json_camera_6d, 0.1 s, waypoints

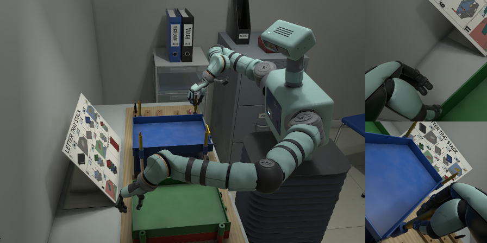R 59 -82 1398, -8 86 50, -95 9 -31, 5, tips 13 29 104, 18 48 106, 4 46 105. L -161 272 987, -3 85 53, 99 -5 12, 28, tips 13 -19 104, 18 -60 105, 4 -59 105. Base. Camera 888, 3 -85 -53
{"right": {"position": [0.059, -0.082, 1.398], "rotation": [0.314, 0.495, -0.810, -0.946, 0.095, -0.309], "gripper": 0.005, "thumb": [0.013, 0.029, 0.104], "index": [0.018, 0.048, 0.106], "middle": [0.004, 0.046, 0.105]}, "left": {"position": [-0.161, 0.272, 0.987], "rotation": [-0.127, -0.530, 0.838, 0.992, -0.046, 0.122], "gripper": 0.028, "thumb": [0.013, -0.019, 0.104], "index": [0.018, -0.060, 0.105], "middle": [0.004, -0.059, 0.105]}, "base": [0.000, 0.000, 0.000]}

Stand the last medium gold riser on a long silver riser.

{"right": {"position": [0.059, -0.078, 1.400], "rotation": [0.314, 0.499, -0.808, -0.947, 0.106, -0.302], "gripper": 0.000, "thumb": [0.015, 0.036, 0.102], "index": [0.017, 0.042, 0.104], "middle": [0.004, 0.044, 0.105]}, "left": {"position": [-0.161, 0.272, 0.987], "rotation": [-0.127, -0.530, 0.839, 0.992, -0.045, 0.122], "gripper": 0.028, "thumb": [0.013, -0.019, 0.104], "index": [0.018, -0.060, 0.105], "middle": [0.003, -0.059, 0.105]}, "base": [0.000, 0.001, 0.000]}
